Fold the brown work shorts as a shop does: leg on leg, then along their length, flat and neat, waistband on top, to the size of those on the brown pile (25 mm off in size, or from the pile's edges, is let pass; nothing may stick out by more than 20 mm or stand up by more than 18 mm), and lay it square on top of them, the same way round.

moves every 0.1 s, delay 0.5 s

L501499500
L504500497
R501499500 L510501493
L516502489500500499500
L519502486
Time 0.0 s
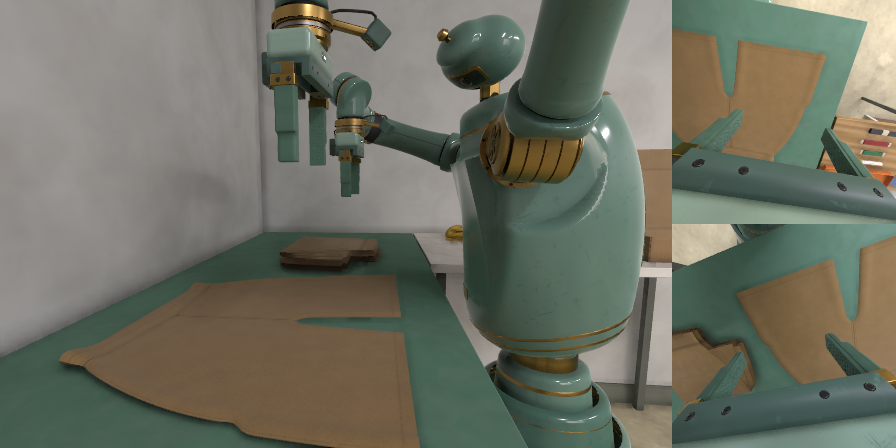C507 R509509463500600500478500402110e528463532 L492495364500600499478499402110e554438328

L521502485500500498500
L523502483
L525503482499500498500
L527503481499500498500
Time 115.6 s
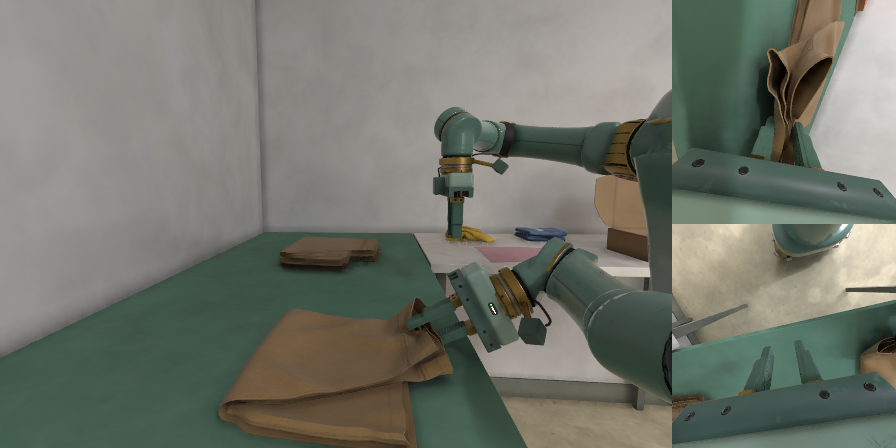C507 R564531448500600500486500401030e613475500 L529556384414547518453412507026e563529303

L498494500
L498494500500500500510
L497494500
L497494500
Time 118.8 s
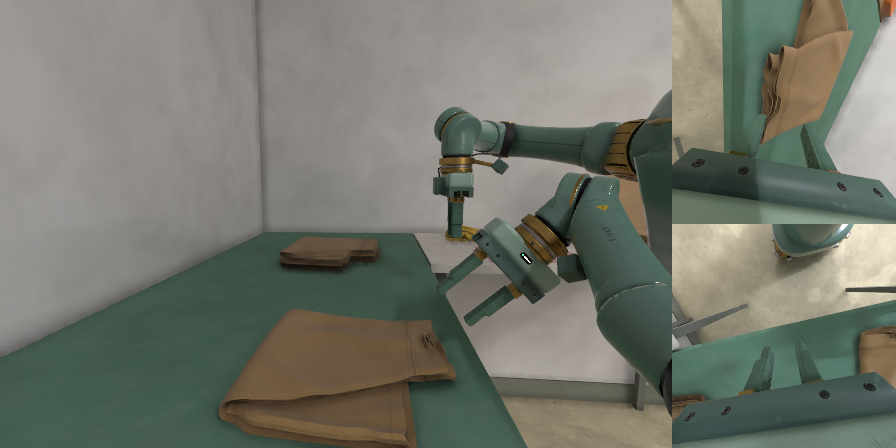C507 R564531448500600500486500401030e613475500 L543544382430570516431429510049e568537310

L500500499498500489500e487476495
L499500499499500489495e490479496
L498501500499500489500e491481496
L497500500499500490495e493482497
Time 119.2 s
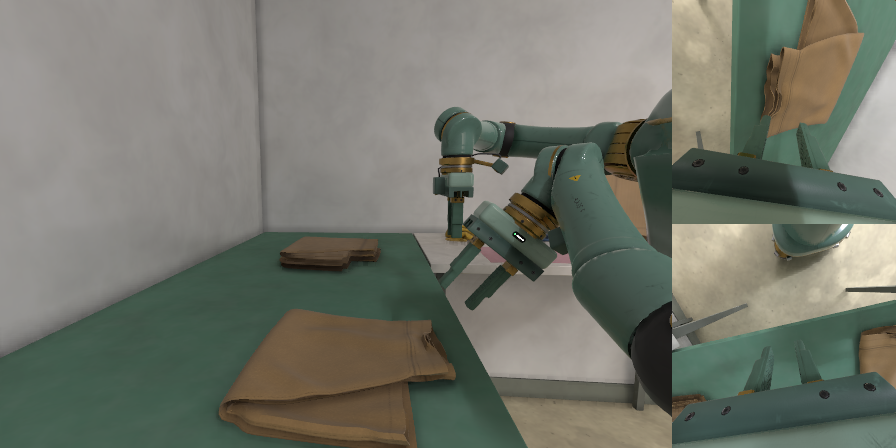C507 R564531448500600500486500401030e613475500 L544541382442580514420440511037e562528311

L495500500499500490500
L494500500499500490496
L494500500499500491500
L493500500499500492496
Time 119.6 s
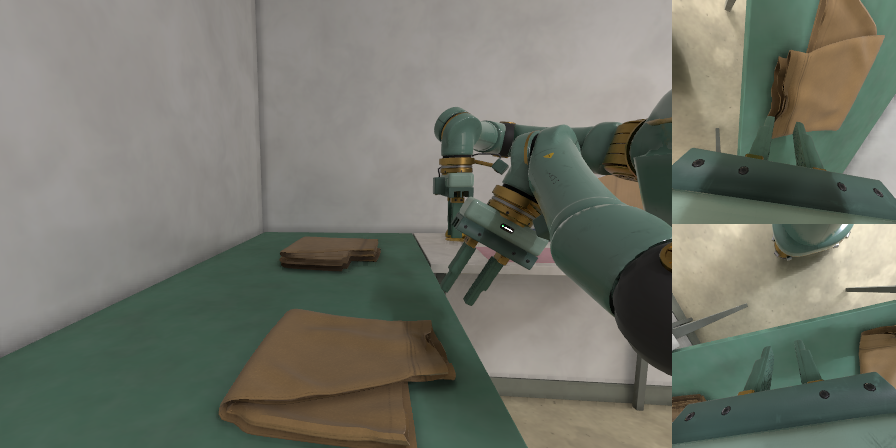C507 R564531448500600500486500401030e613475500 L543542382456589512412454513027e557518309

L493500500499500492500
L493499500500500492497
L493499500500500493500
L493499500499500493500
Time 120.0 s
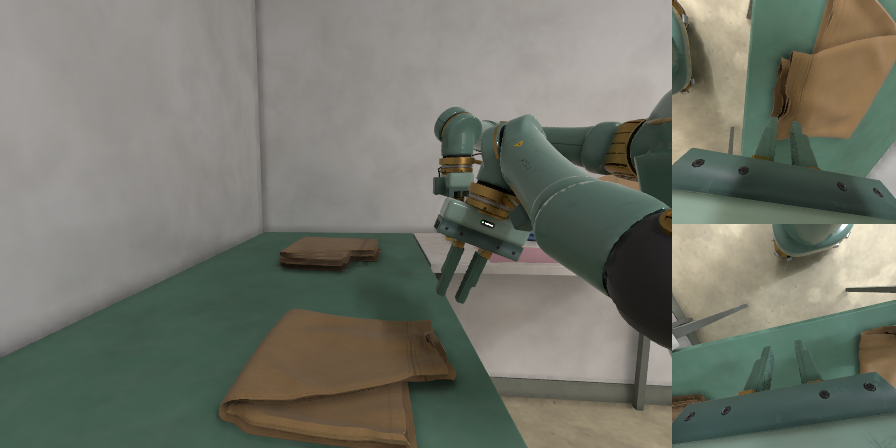C507 R564531448500600500486500401030e613475500 L541542382467594510407466514018e556515309

L494500500499500494500
L494500500500500494497
L494500499500500495500
L495499500499500496500
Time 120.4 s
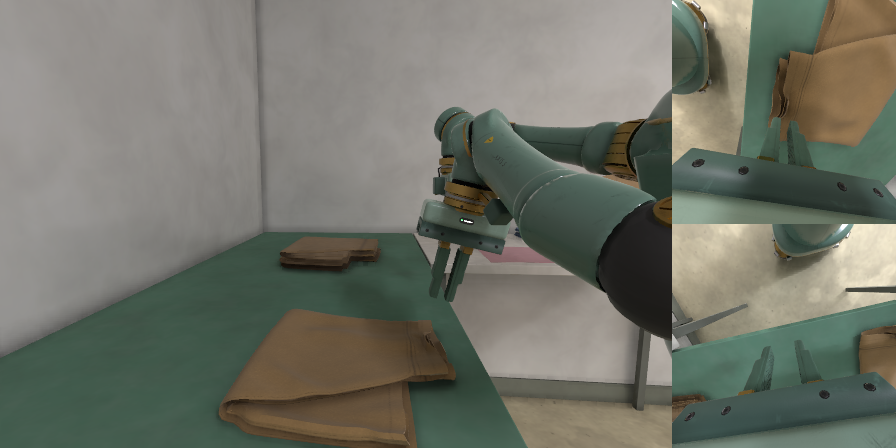C507 R564531447500600500486500401030e613475500 L537542383480598508403479514011e556513310

L498499500499500498500
L500499500500500499500
hold
hold
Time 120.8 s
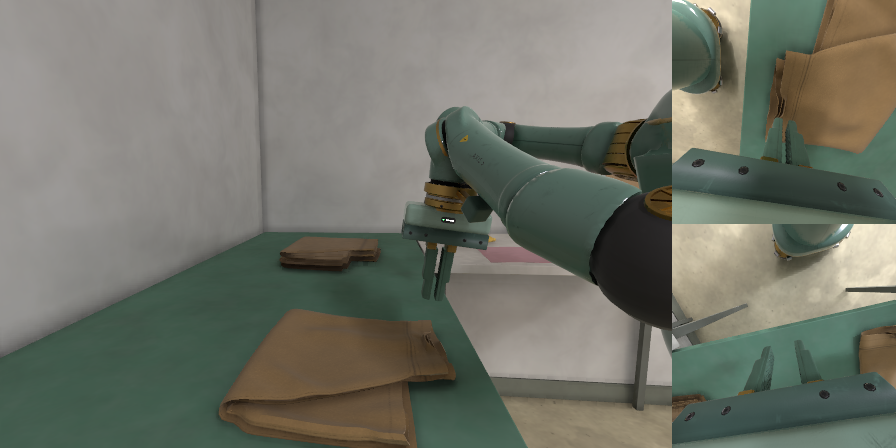C507 R563531447500600500486500401030e613475500 L534542383490599507402489514007e555512312

L499502500
L497504500500500499503
L496505500499500498503
L496506501499500498497
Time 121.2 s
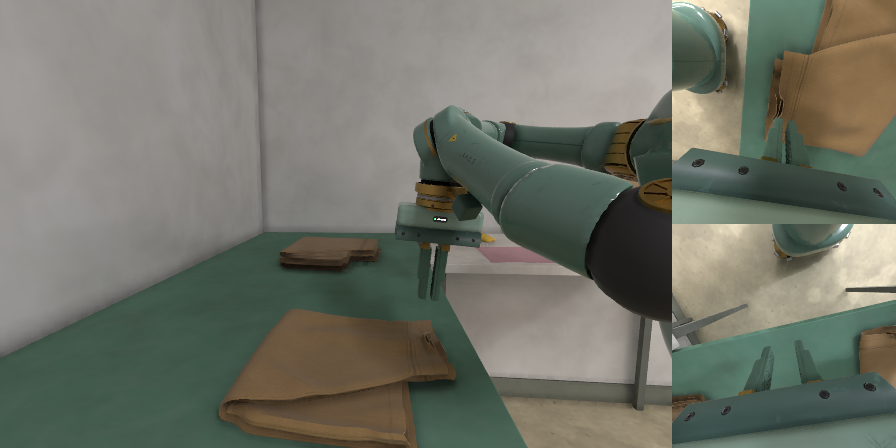C507 R564531447500600500486500401030e613475500 L534542383492599506401491515007e555511313

L496507501499500498500
L496508500500500498491
L496509500500499498500
L496510500499499498500
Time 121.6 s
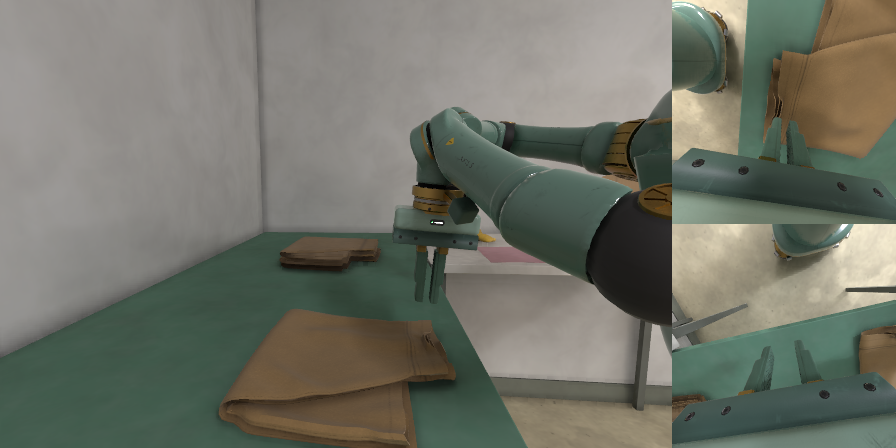C507 R564531447500600500486500401030e613475500 L532544383493600506401493515009e555512314

L497510501499500498500
L498510501499501498500e504509506
L498512500
L498513499500500499500
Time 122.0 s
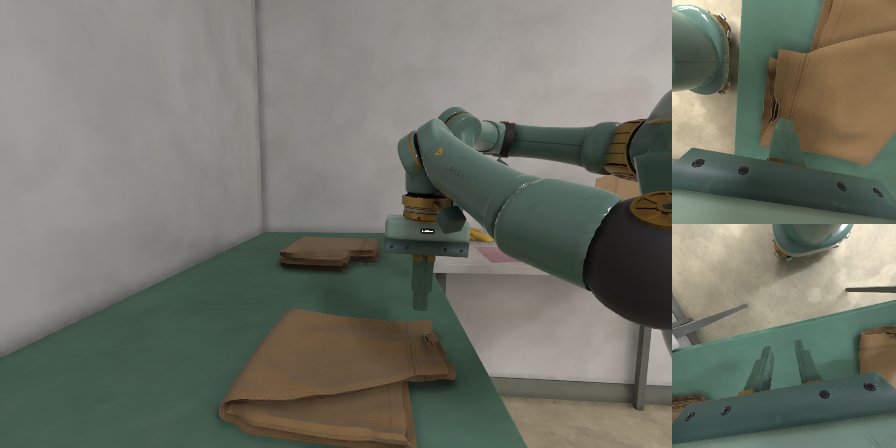C507 R564531447500600500486500401030e613475500 L530547383497600505401496514000e556514315

L499513500
L500513500
L502509500
L505505499
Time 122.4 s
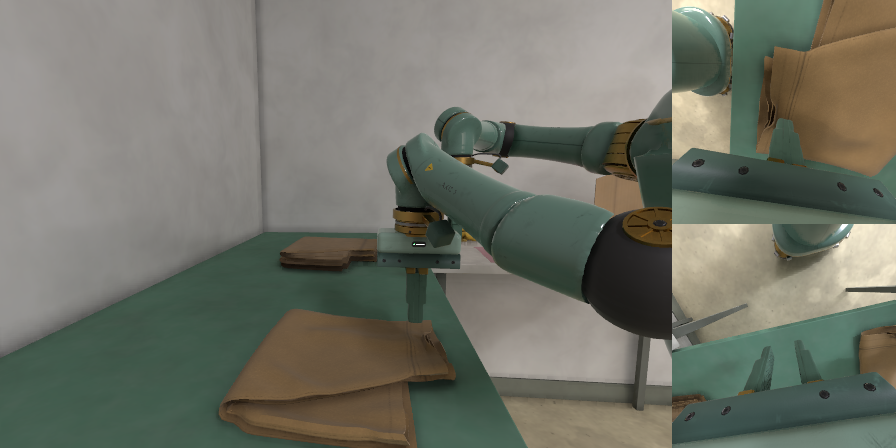C507 R564531448500600500486500401030e613475500 L529552383500600503401499515000e557517318

L508502499
L512502499
L512503498
L510504498
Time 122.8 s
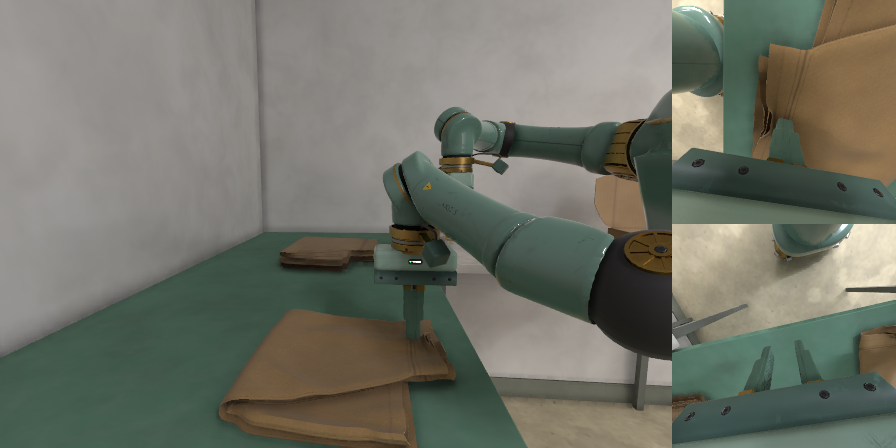C507 R563531448500600500486500401030e613475500 L529558383501600503401500515000e559521318

L508504499
L505504499
L503503499
L502503500
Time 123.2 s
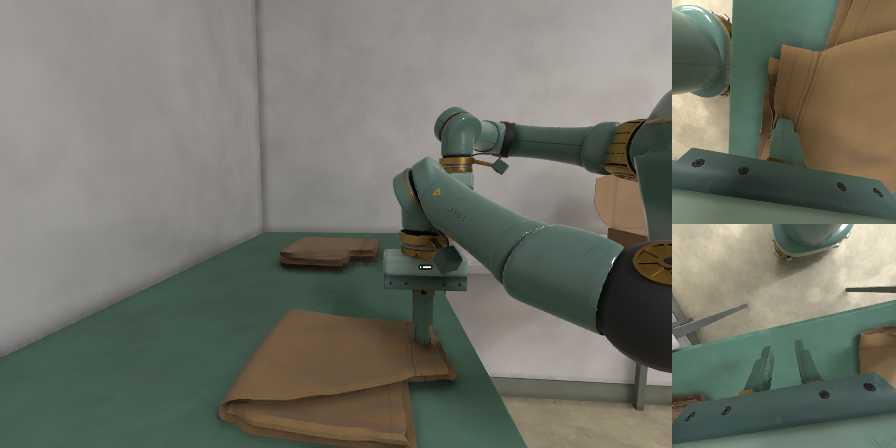C507 R564531448500600500486500401030e613475500 L533559383500600504401500514000e559522316

hold
hold
hold
hold
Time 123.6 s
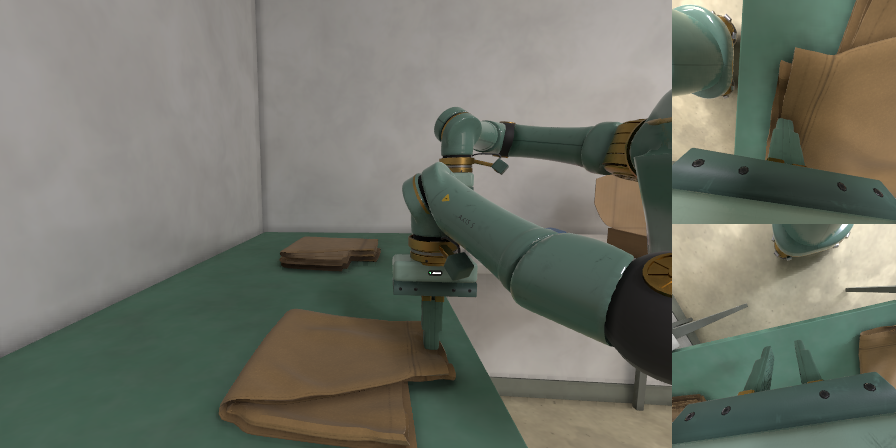C507 R564531448500600500486500401030e613475500 L535561382500600504401500514000e560523315

L501501500
L501502500
L501503500
L500503499
L500503499
L501503500
L501503500
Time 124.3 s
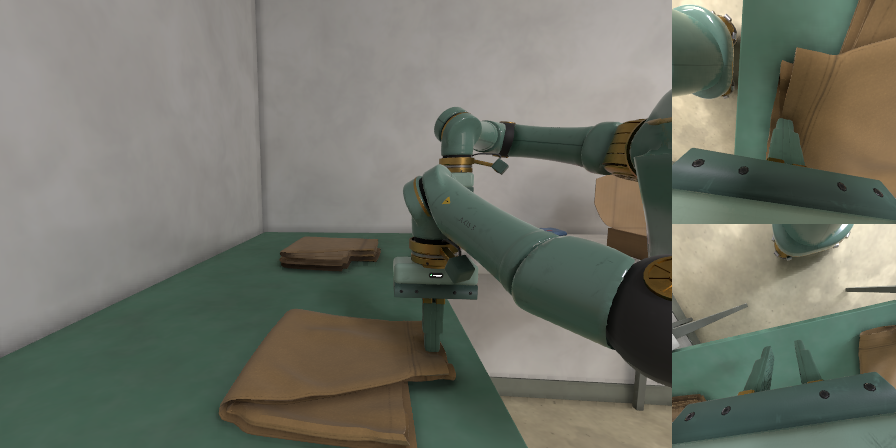C507 R564531448500600500486500401030e613475500 L536562382500600504401500514000e560524315

hold
hold
hold
hold
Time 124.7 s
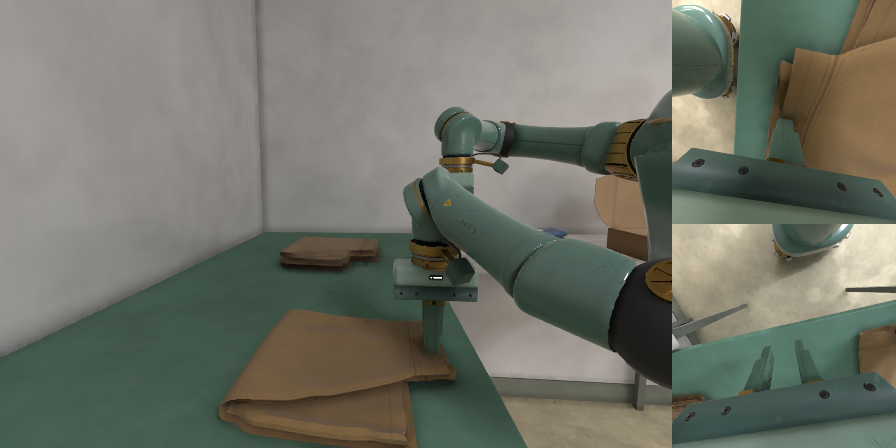C507 R564531447500600500486500401030e613475500 L535562382500600504401499515000e561524315

hold
R498501497500503500500 L501499499
R496502494500506500504 L501495499500499499514
R495502493500507499500 L500491499500499499506
R495502493500508499500 L499488499500500500500
R495503491501509499500 L499487499
R494503490501509499500 L500487498500500500507
R493503490500510499500 L499487497500500499500
R493504490500511499500 L499488497500500499508
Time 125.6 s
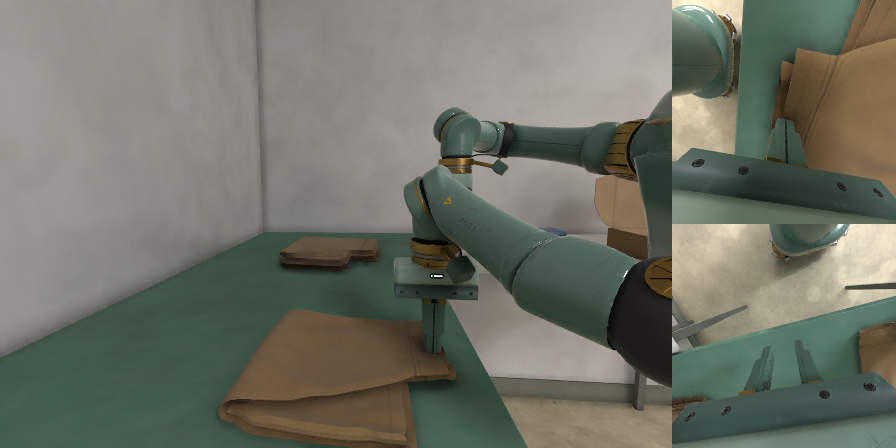C507 R563531446501600500482500402034e611476499 L536561382501600504401500514014e560524314

R493504489500512499500 L498489495501500498500
R493504488500512499505 L497489492502500497508
R492504487500512498500 L495489488502500496500
R491505487500513498500 L494489486501500496508
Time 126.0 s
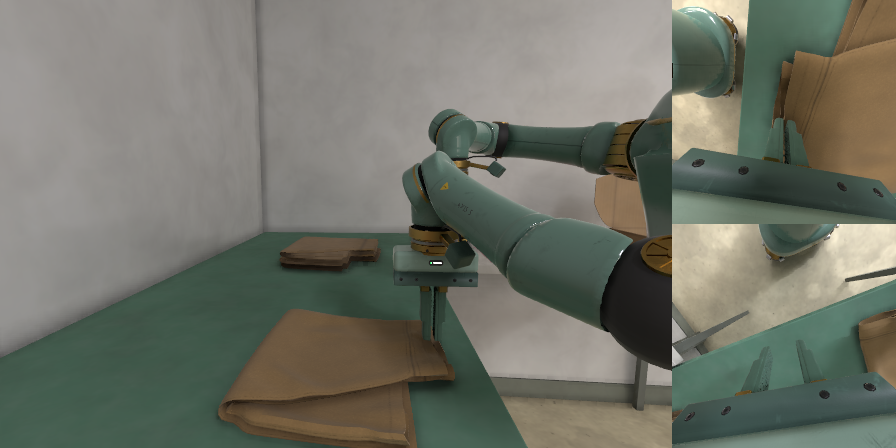C507 R559533442503600501468502405034e605476496 L535556382501600504401500514008e558519313

R491505487500514499500 L494491485501500497500
R491505486500514499500 L493492484502500497507e500498488
R491504486501514498500 L493494484502500496500e501500489
R491505486501514498504 L494497484502499496504
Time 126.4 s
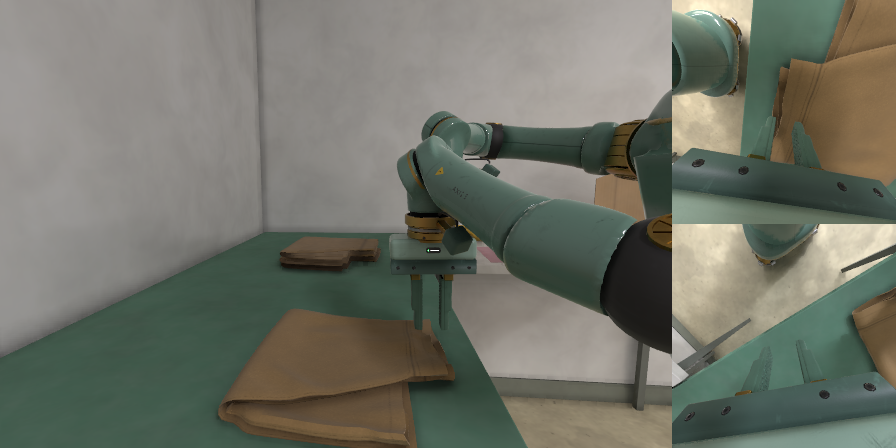C507 R556535438505600500451503413039e599477492 L534551379504600505401503514024e556515310

R490505485500514499500 L494498486501499497500
R490505485500515499500 L495499487501500497503
R491505486500515498500 L495501489501500497500
R491505485500514498500 L496503489501500497500
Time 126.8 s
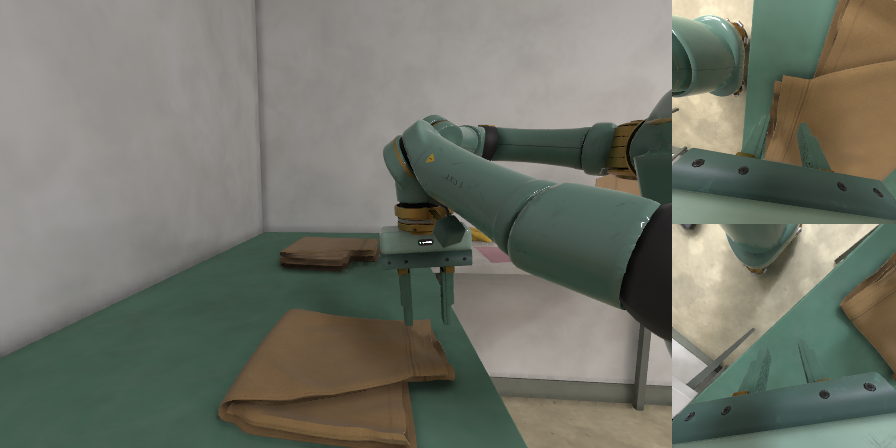C507 R552537433507600499436504423039e594479488 L531548373509599507401508514039e556514307

R490505485500514499500 L496503489501500498500
R490505485500515499504 L496503490501500498504
R491505486500515498500 L496503492
R491505486501514498500 L497503493500500498500
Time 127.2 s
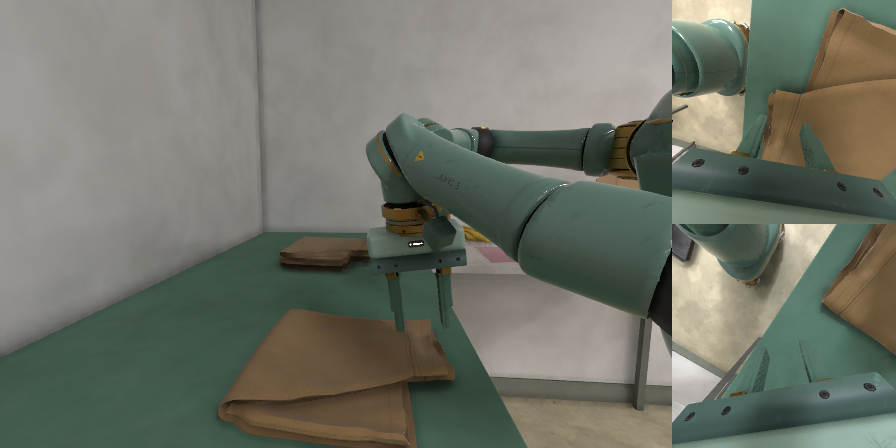C507 R547540426511599498419508441043e587482481 L528547366515598510402513514046e556513302

R491505486501513499500 L499502496
R491504486500513499500
R492504488500513499500
R492504488500513499500
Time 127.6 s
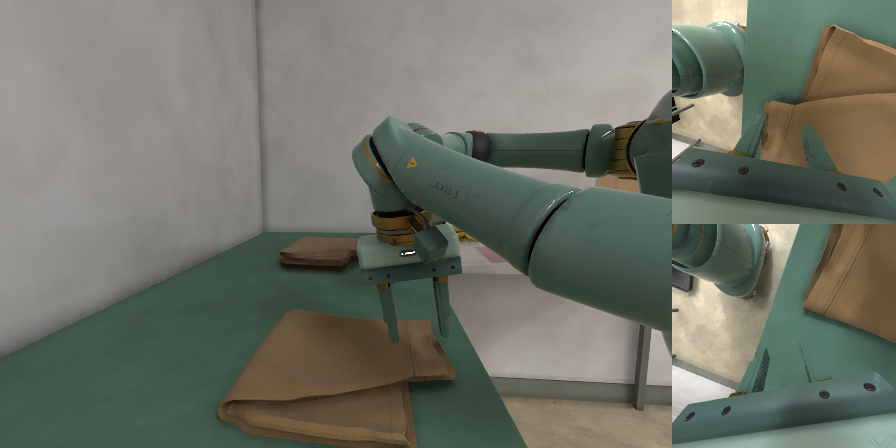C507 R543542420512599496410510458045e584484477 L526548363518598511402516514050e557514300

R492504488500511499500
R492504489500511499505
R493503489500510499500
R494503490500510499500
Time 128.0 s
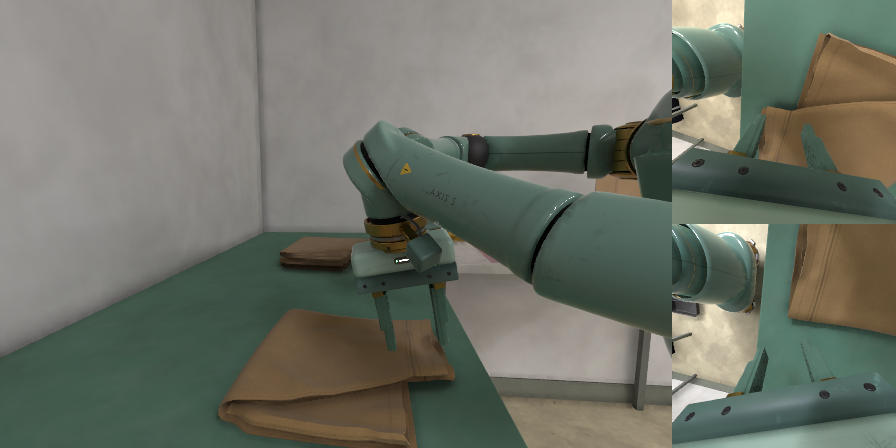C507 R538544414515599494403513480047e579487470 L525549361520597511403518514050e557514299

R494503491500509499497
R495503492500508499500
R496502492500507500500
R496502493500506500500
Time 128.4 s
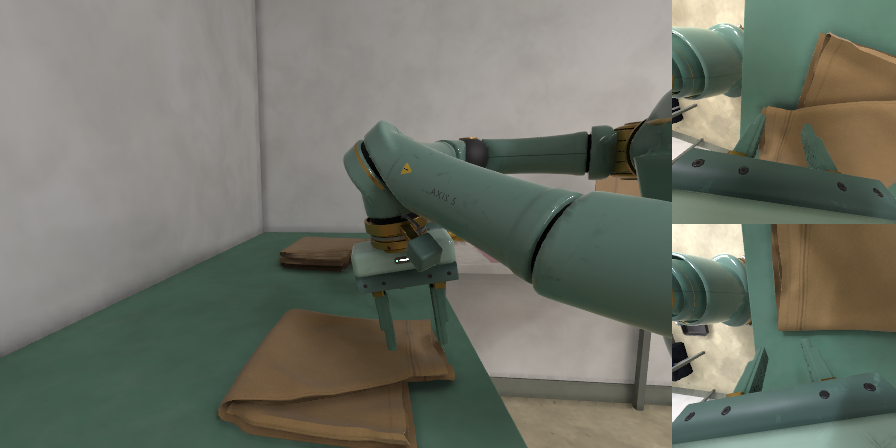C507 R535547409516598492401515497052e576489465 L525549361520597511403518514050e557514299

R497501496500504500500
hold
R501499500500500500504
hold
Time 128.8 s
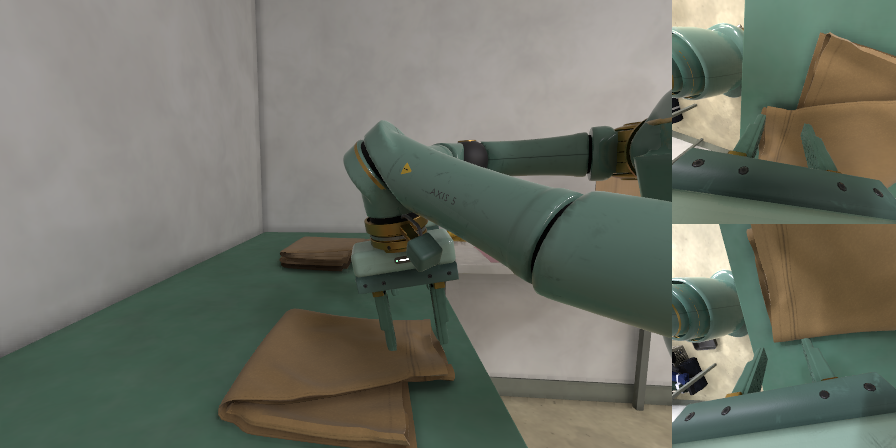C507 R532548405516598490402517510049e575491461 L525549361520597511403518514050e557514299

R501499500500500500497
hold
hold
hold
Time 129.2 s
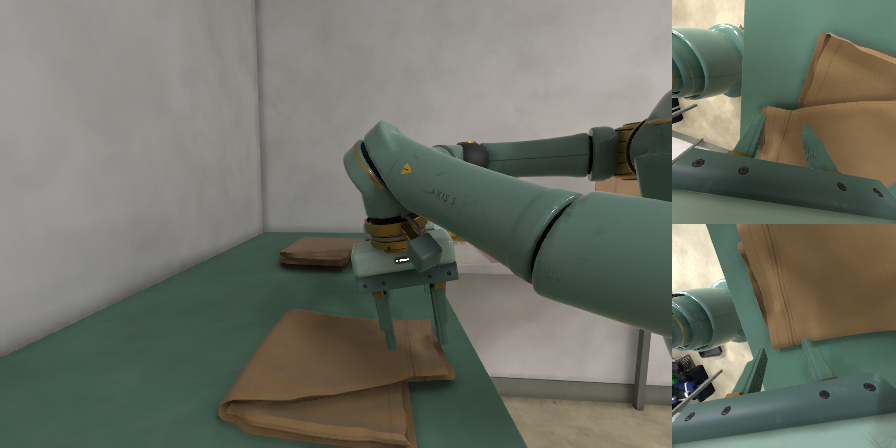C507 R531549404516598489403518514052e574491460 L525549361520597511403518514050e557514299

B501500500
B502500500
B504501500
B506501500
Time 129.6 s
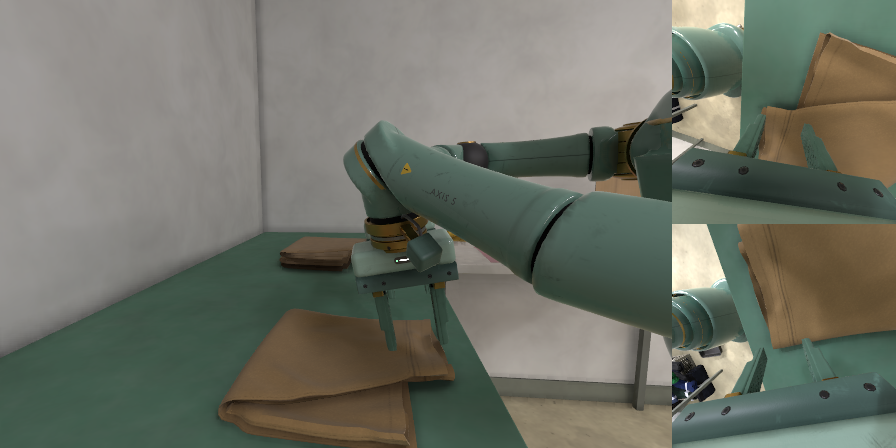C507 R531548404516598489403518514050e574491460 L525549361520597511403518514050e557514299

B508501500
B509501500
B511502500
B513502500
B514502500
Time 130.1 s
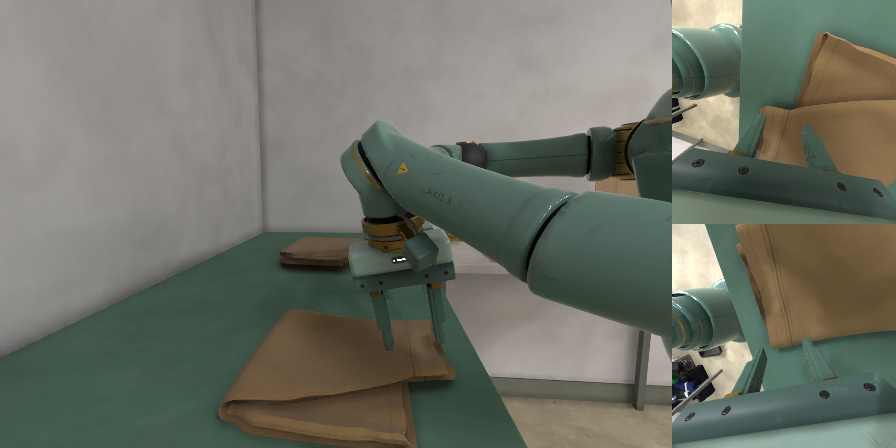C507 R530548404516598489403518514050e573491460 L523549361520597511403518514050e555514299

B515502500
B516503500
B517503500
B518503499
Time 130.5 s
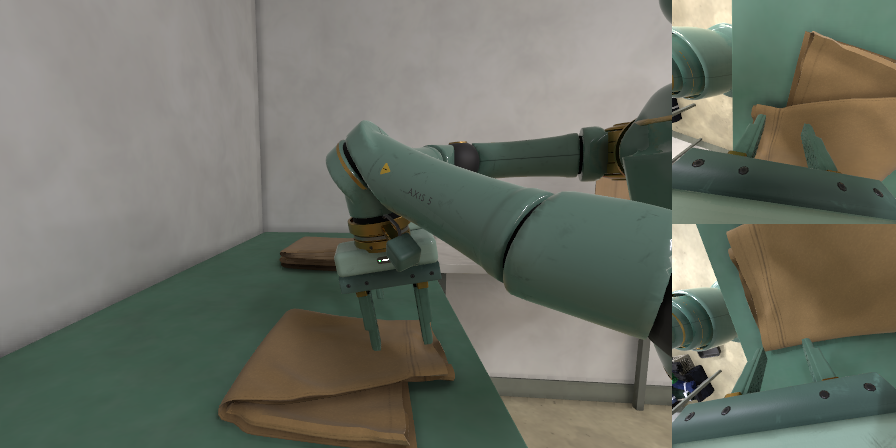C507 R526548404516598489403518514050e569491460 L520549361520597511403518514050e552514299

B519503499
B519503500
B520503500
B520503500
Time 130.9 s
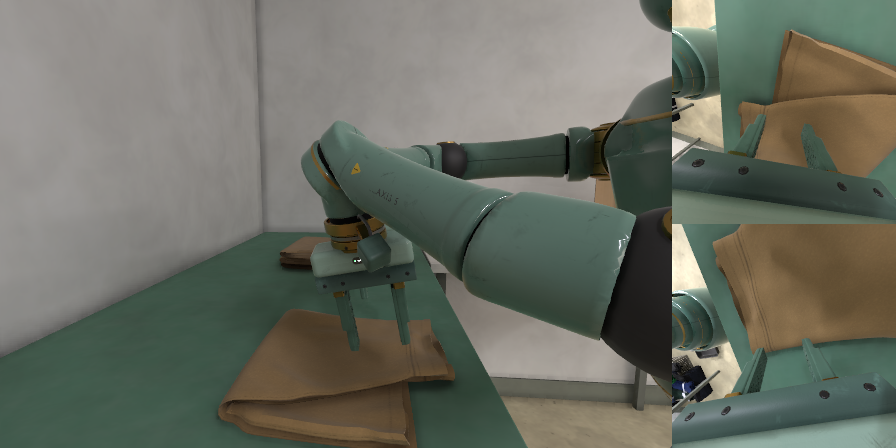C507 R518548403516598489403518514050e561491460 L512549361520597511403518514050e543514299

B520503500
B521503500
B520503500
B520503500
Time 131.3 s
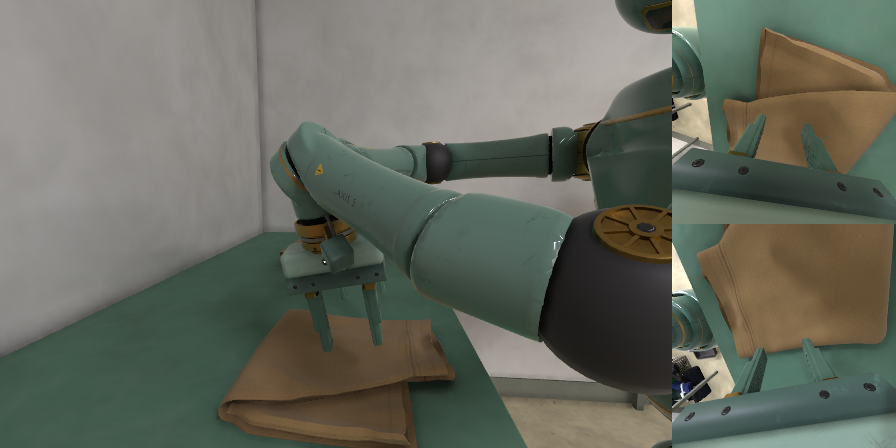C507 R510548404516598489403518515050e553491460 L503549361520597511403518514050e535514299

B520503500
B518503500
B518502499
B517502499
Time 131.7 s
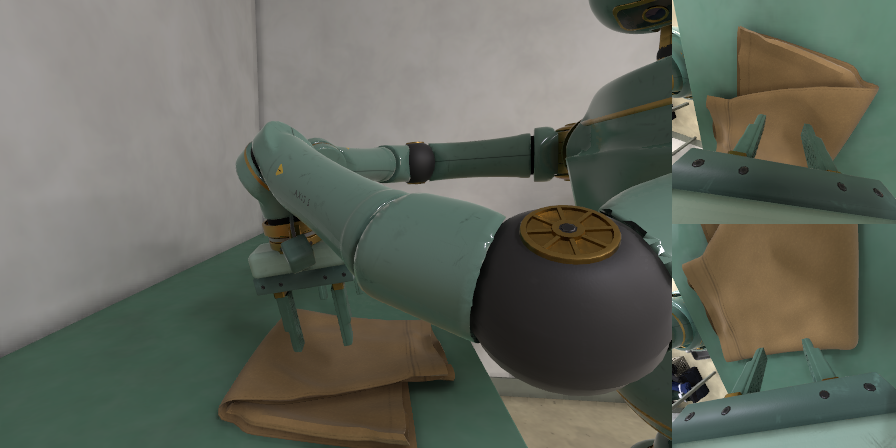C507 R501549404516598489403518515050e544491460 L494549361520597511403518514050e526514299

B516503500
B515503500
B513502500
L501499500 B512501500
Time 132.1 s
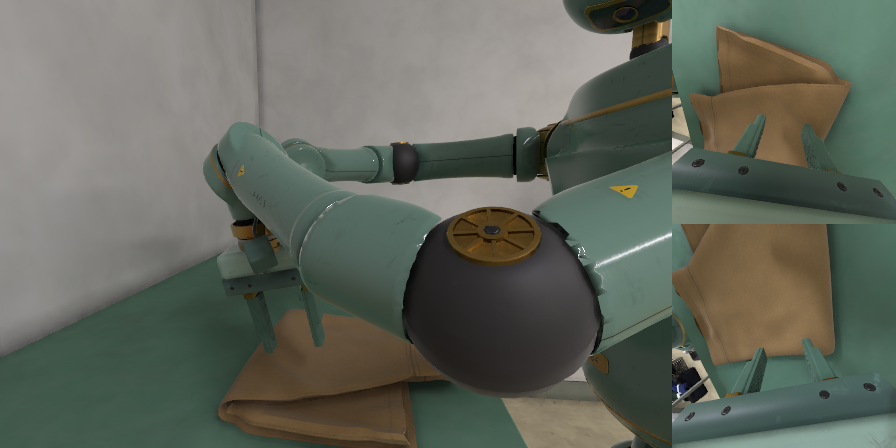C507 R493549404516598489403518515050e537491460 L487549361520597511403518514050e520514299

B511501500
B509502500
B507501500
B505501500
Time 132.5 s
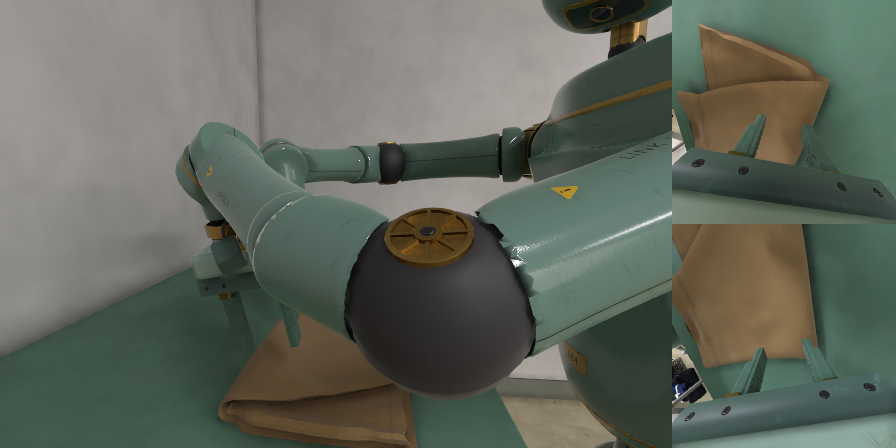C507 R487548404516598489403518515050e531491460 L480549361520597511403518514050e513514299

B504501500
hold
hold
hold
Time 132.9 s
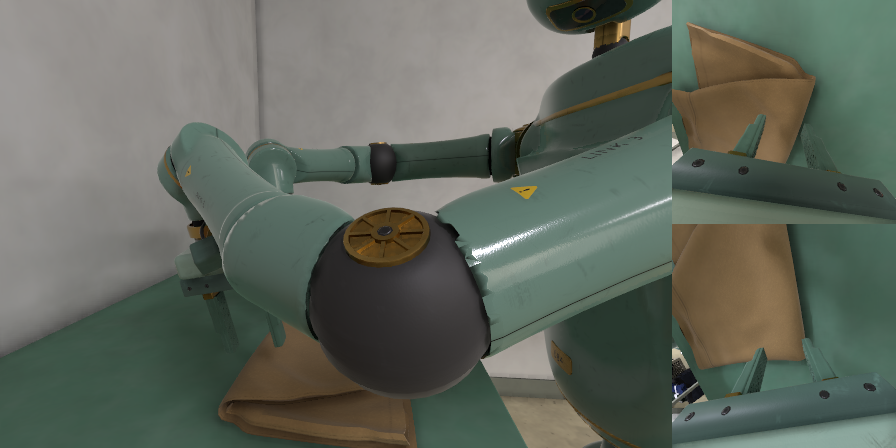C507 R482549404516598489403518515050e526491460 L476549361520597511403518514050e508514299

R501502500 L501502500
R500507500 L500506500
R500510500 L500509500
R501511500 L501510500500500501500
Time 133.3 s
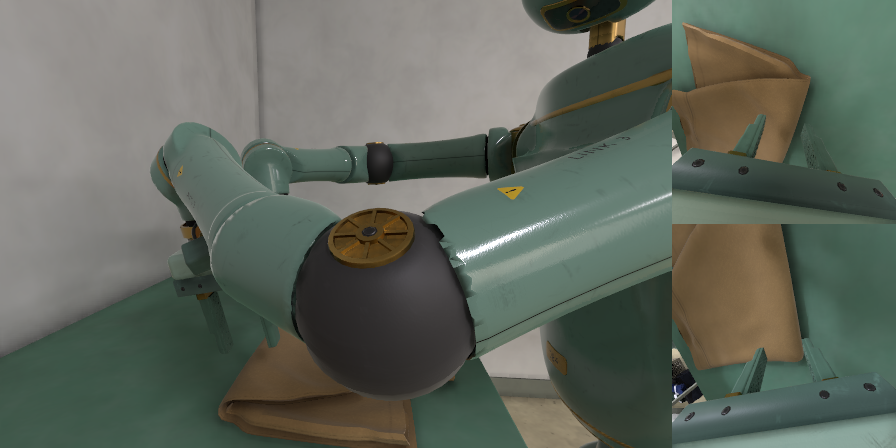C507 R481549404516598489403518515050e524491460 L475549361520597511403518514050e506514299

R501512500500500501500 L501511500
R500512500 L501511500
R501512500 L501511501501500501500
R501512500 L500510501
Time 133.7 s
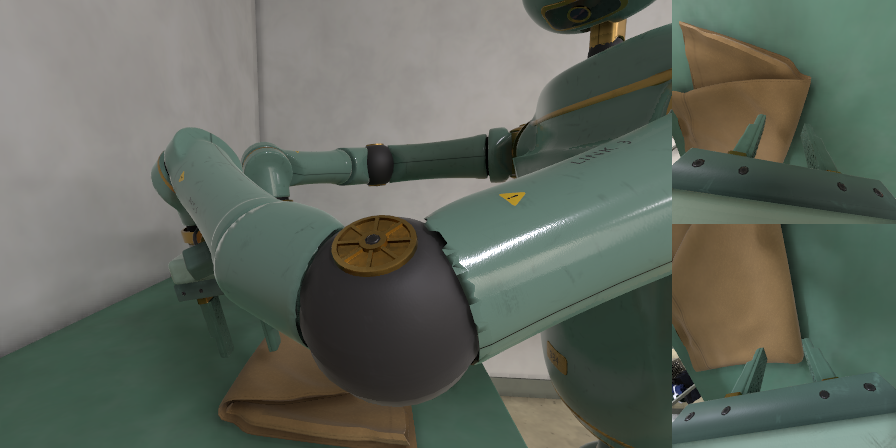C507 R481551404516598489403518515050e524493460 L475552361520597511403518514050e507516299

R500510500 L500509500
R500508500 L501507500
R501504500500500501500 L501504500
hold
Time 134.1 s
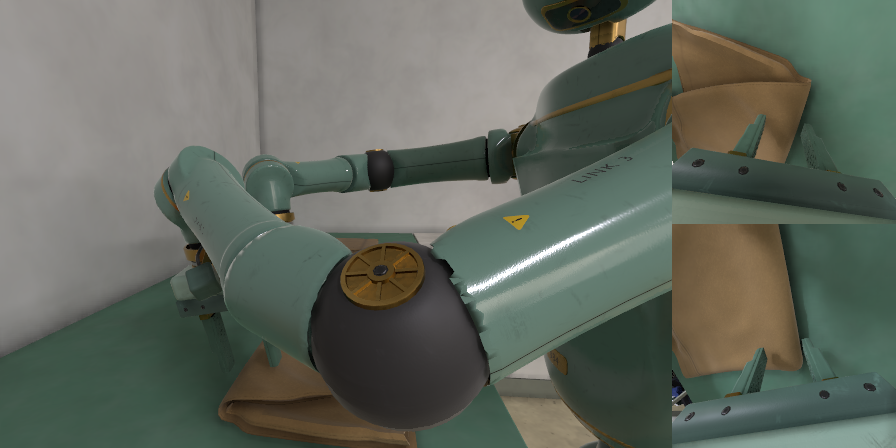C507 R481557404516598489403517515050e524496460 L475557361519598511403517514050e508520300

hold
hold
hold
hold
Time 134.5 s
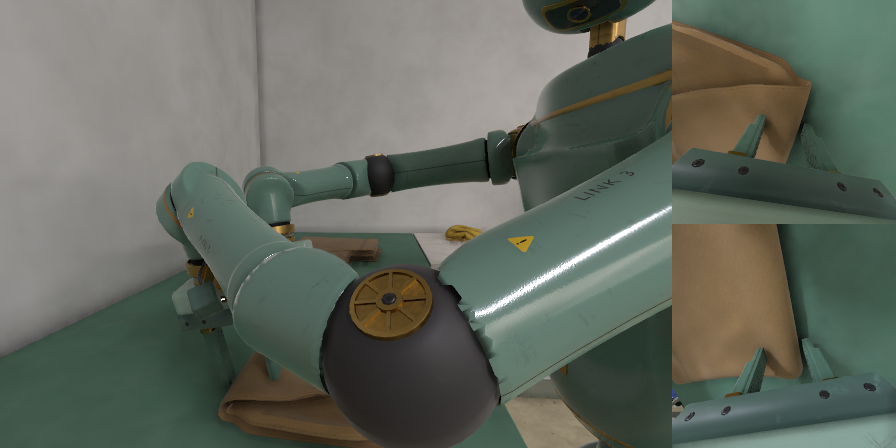C507 R481560404515598489402517515050e525498459 L475560361518598512402517514050e509522300

R500500500
R500501500 L500500500
R501502500 L500502500
L501502500
R500501500 L501502500
R500501500 L501502500
R501502500 L500502500
R501502500 L500502500
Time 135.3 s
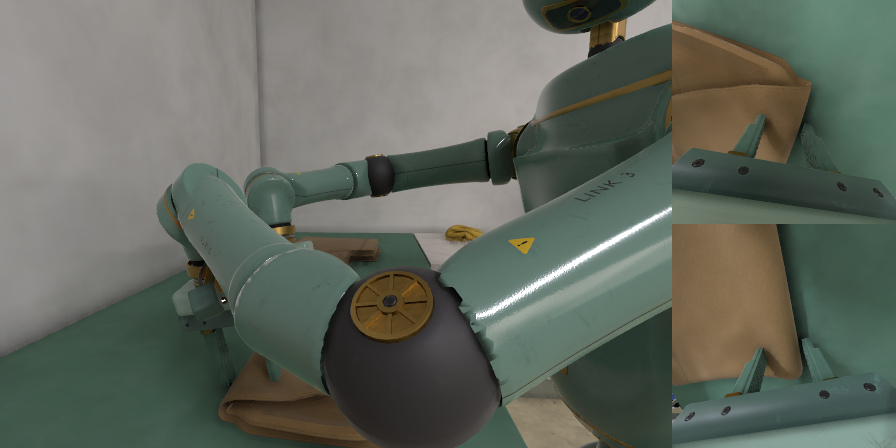C507 R481561404515598489402516515050e525498459 L475560361518598512402517514050e509522300

L501502500
R500501500 L501502500
R500502500
hold
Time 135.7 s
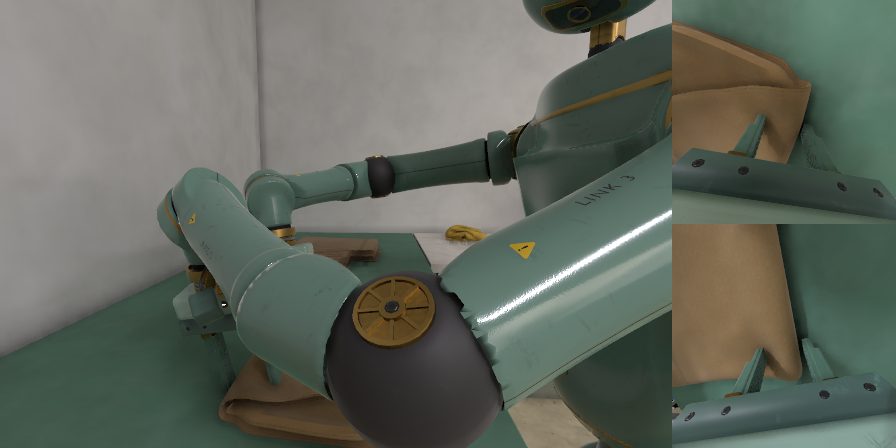C507 R481561404515598489402516515050e525499459 L475562361518598512402517514050e510523300

hold
R501500500 L501502500
hold
hold
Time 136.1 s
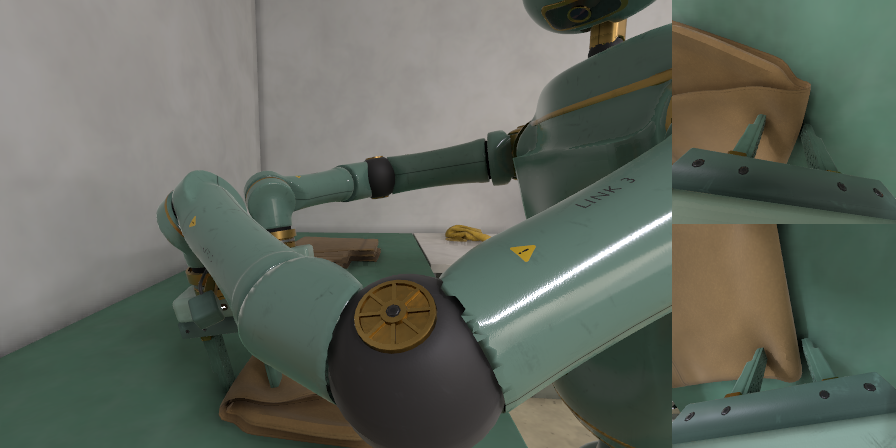C507 R481562404515598489402516515050e525499459 L475562361518598512402516514050e510523300

hold
R500501500
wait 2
R501501500
hold
L501501500
